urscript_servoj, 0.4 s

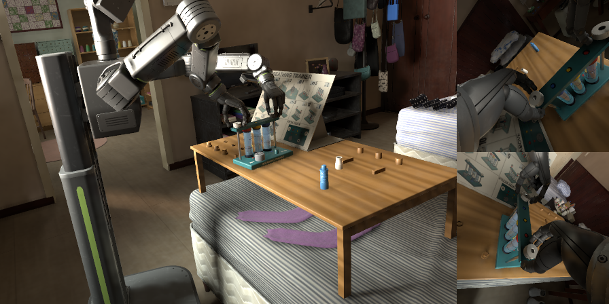R joints 129 26 -132 132 65 -66 121, 442 -98 375, 0 0 -100, 98 -21 0, 39, tips 12 14 104, 18 65 105, 3 65 105, -11 65 102, -24 67 92. L joints 91 13 -94 62 113 -57 -36, 602 -42 374, 0 1 -100, -21 98 1, 38, tips 12 -14 104, 20 -65 106, 5 -65 105, -8 -34 55, -18 -33 50. Torso joints 675. Base. Camera 107 -1346 698, 22 92 -31, 96 -26 -10
servoj([2.2555, 0.4503, -2.2996, 2.3044, 1.1397, -1.1488, 2.1191]) # right
rq_move(132) # right
set_thumb([0.012, 0.014, 0.104]) # right
set_index([0.018, 0.065, 0.105]) # right
set_middle([0.003, 0.065, 0.105]) # right
set_ring([-0.011, 0.065, 0.102]) # right
set_little([-0.024, 0.067, 0.092]) # right
servoj([1.5926, 0.2282, -1.6329, 1.0741, 1.9713, -0.9905, -0.6304]) # left
rq_move(133) # left
set_thumb([0.012, -0.014, 0.104]) # left
set_index([0.020, -0.065, 0.106]) # left
set_middle([0.005, -0.065, 0.105]) # left
set_ring([-0.008, -0.034, 0.055]) # left
set_little([-0.018, -0.033, 0.050]) # left
set_torso([0.675])
set_base([0.000, 0.000, 0.0000])

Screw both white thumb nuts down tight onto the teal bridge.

servoj([2.1791, 0.6175, -2.2422, 2.3381, 1.0100, -1.0789, 1.8096]) # right
rq_move(131) # right
set_index([0.018, 0.066, 0.105]) # right
servoj([1.7141, 0.2874, -1.8233, 1.3012, 1.7776, -0.7554, -0.0194]) # left
set_thumb([0.012, -0.015, 0.104]) # left
set_index([0.020, -0.066, 0.106]) # left
set_middle([0.005, -0.065, 0.106]) # left
set_base([0.000, 0.000, -0.0003])
